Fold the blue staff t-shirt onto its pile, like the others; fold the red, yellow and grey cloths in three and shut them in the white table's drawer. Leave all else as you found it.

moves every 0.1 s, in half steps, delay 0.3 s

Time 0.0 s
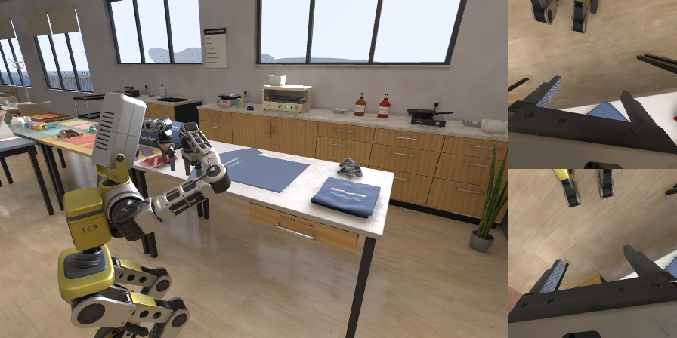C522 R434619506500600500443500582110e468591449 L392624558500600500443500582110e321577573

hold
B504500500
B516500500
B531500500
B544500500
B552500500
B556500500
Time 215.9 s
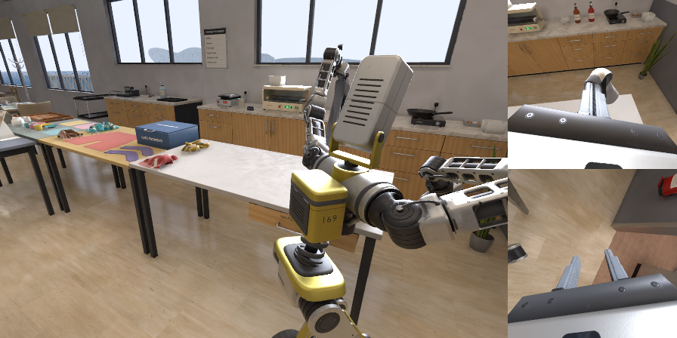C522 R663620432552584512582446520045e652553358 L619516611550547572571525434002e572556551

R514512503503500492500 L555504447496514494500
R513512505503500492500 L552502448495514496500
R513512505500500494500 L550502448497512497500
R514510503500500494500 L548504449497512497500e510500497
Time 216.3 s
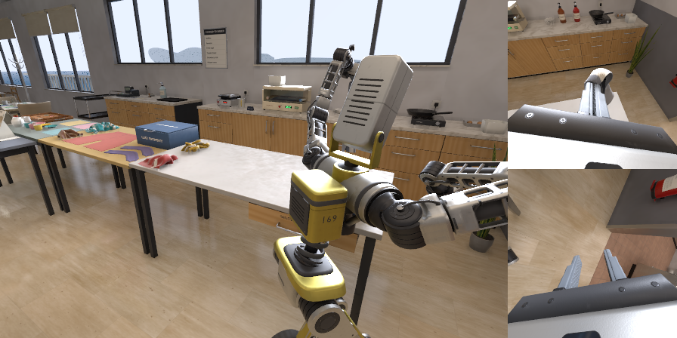C522 R666622432557581514579441519042e653555359 L633517599559547566565521427002e576558551

R514512503503498492497 L543504449497514497500
R514512503503498492507 L538502446495514496500
R514512503503500491500 L537504443495514496500
R513514505503500491500 L532504439495512496500
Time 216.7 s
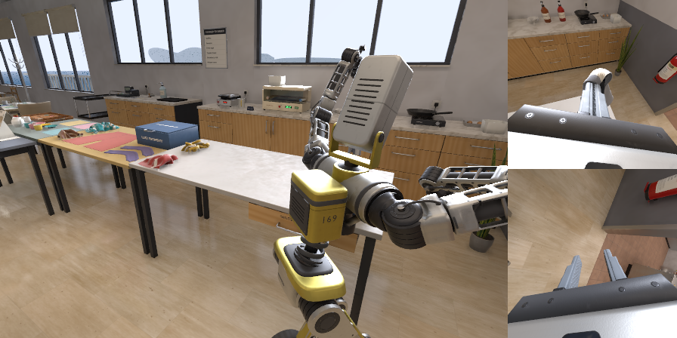C522 R670625433561578515575437519042e655556360 L644518588566547558558517420002e579558550

R511514504501500492500 L527504435494512498500
R514514503501500490500e506504513 L523502430494514498500
R514516503503500491503 L520502424494514498500
R511516504503500492500 L515504421494512498500
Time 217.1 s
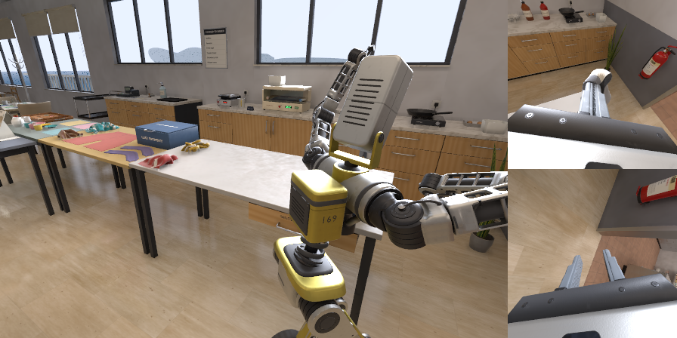C522 R673628434566573517571432518039e656559361 L652519575573547550551512415002e582559549

R514516503503500492494 L511504419494512498500
R514516503503500491500 L508502416495514496500
R513518505501500490500 L505502413497514497500
R513518505501500490500 L501502411496512499500
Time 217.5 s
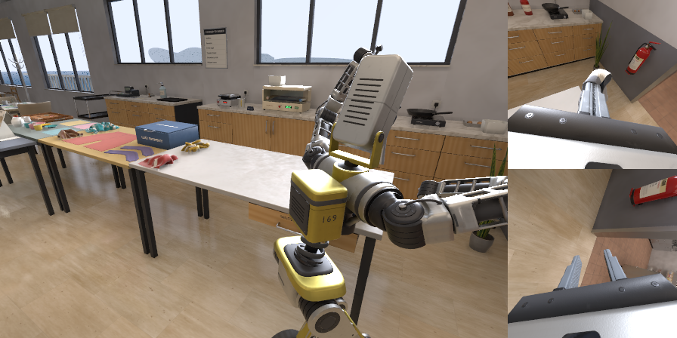C522 R675631435571568518566427517042e658561364 L656520558578548541542508410002e585558548

R512518502503500492500 L499502413494512498500e501484492
R510516501503500492500 L495502418494512498500e492482493
R509514503503500492503 L492502427494512498500e489482494
R508512503502500494500 L495502441496510499500e494486494
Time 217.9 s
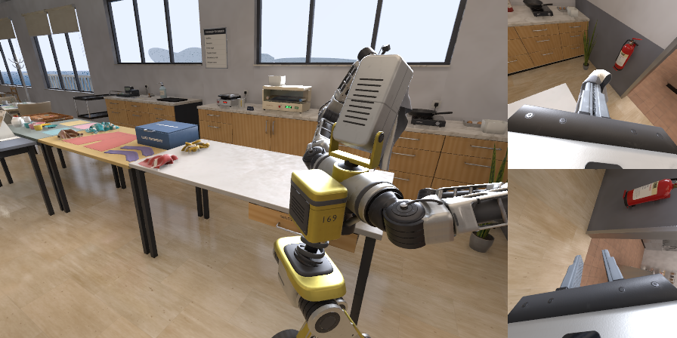C522 R679635436576563519561422516036e659565367 L657520539582547532534504406002e588557547

R506510502501500496495 L496500458498506499500
L497500478
hold
hold
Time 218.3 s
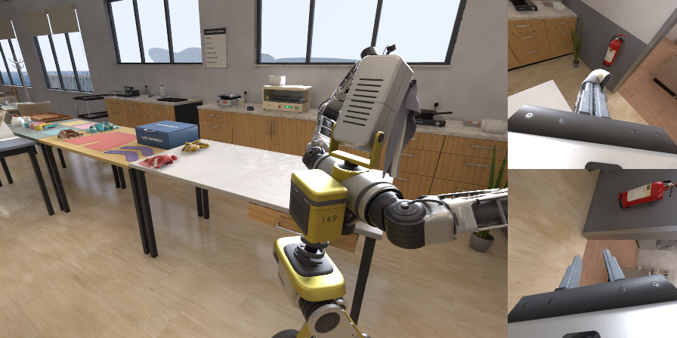C522 R681638436579558520557419514039e661568368 L656521523585547523526501403002e586554545

L499500502500502500500
hold
hold
hold
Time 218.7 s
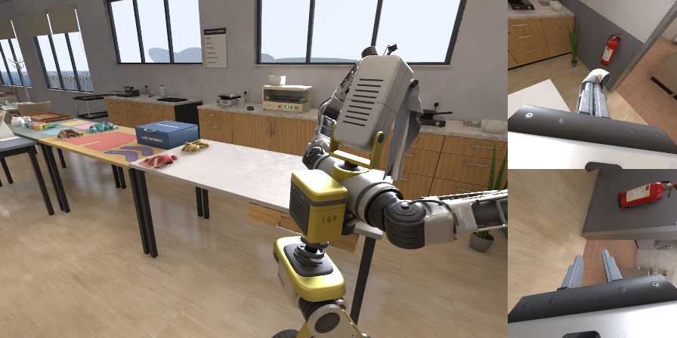C522 R681639436579558520556418514034e661569369 L656521520585547522525500403002e587553545

B500500504
B500500517
R500500500 B500500534
R499500502 L499500504 B500500549
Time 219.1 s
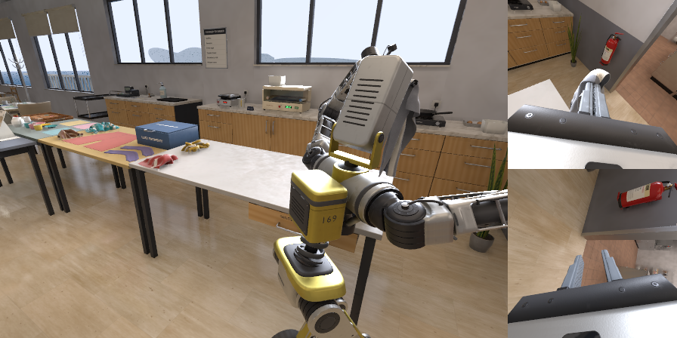C522 R681639436579558520556418514034e661569369 L655521520586547522524500403002e587553545

B500500556
R499500502 L497500501 B500500555
B500500545
L501500498 B500500529
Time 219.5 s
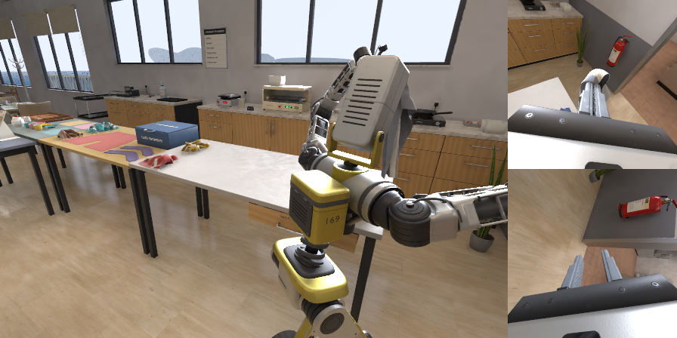C522 R680639447577558528554418519034e666569378 L646521528583547530533501406002e575553546

R501500498 B499500512
R501500496 L505500498 B495500501
B487500498
B477500499
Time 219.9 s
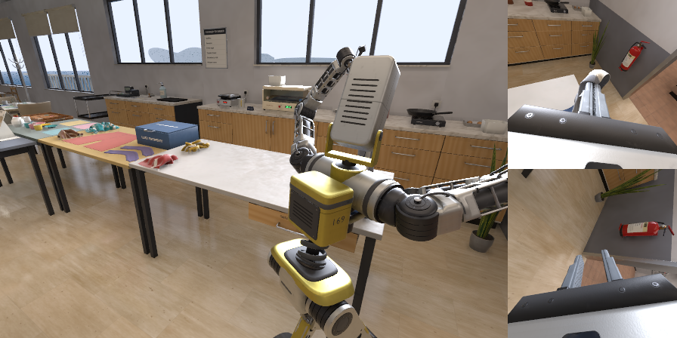C522 R676639464572558538551418526034e672569393 L631521539578547541546500411002e559553547

B468500500
B460500501
B453500501
B447500500
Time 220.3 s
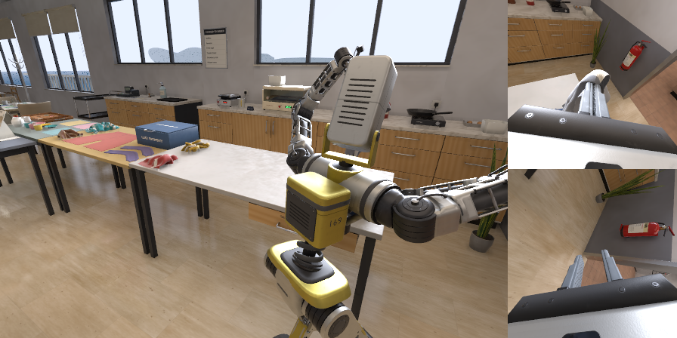C522 R671639461572558538551418527034e667569390 L627521536578547541546501411002e554553544

L496498499 B442500500
B438500500
B435500500
B433500500
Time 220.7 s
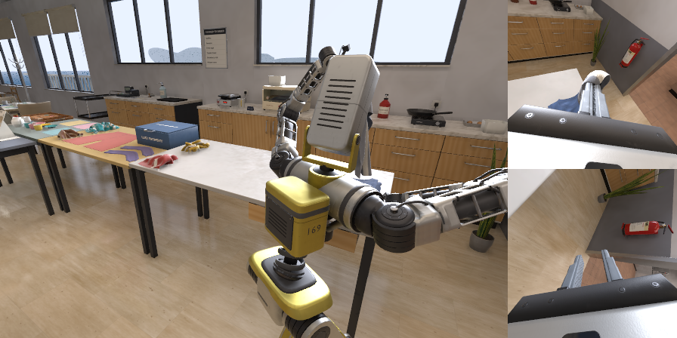C522 R653639451572558538551418527034e649569381 L609521527578547541546500411002e536553535

B432500500
B433500500
B435500500
B438500501
